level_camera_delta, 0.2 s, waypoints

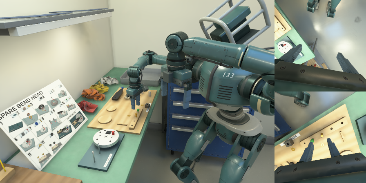R -31 559 986, 0 100 -1, -52 -1 -85, 42. L 126 335 632, 0 100 0, 53 0 -85, 110. Base. Camera 662, -2 43 90, 100 4 0

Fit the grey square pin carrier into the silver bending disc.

R529509550500497500500 L500500500500500500500
